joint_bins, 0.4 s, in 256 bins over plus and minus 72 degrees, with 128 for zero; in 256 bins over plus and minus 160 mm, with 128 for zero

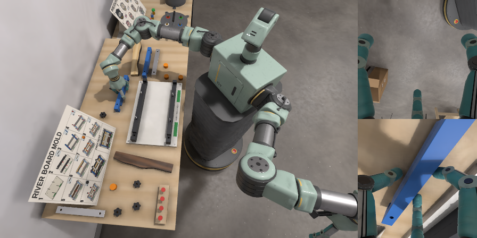R joints 93 57 -110 80 -111 87 36, 527 -433 33, 0 0 -100, -77 63 0, 56, tips 0 -36 146, 32 18 147, -31 18 146. L joints 112 19 63 106 20 126 92, 186 579 313, 0 0 -100, 0 -100 0, 142, tips 0 82 147, 71 -41 147, -71 -41 147. Torso joints 380. Base. Camera 564 320 1002, -22 -37 -90, -84 54 -1

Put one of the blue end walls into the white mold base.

128 128 128 128 128 128 128 100 128 128 128 128 128 128 128 128 128 128 128 128 128 128 128 128 255 128 128 128 128 128 128 128 128 128 128 128 128 128
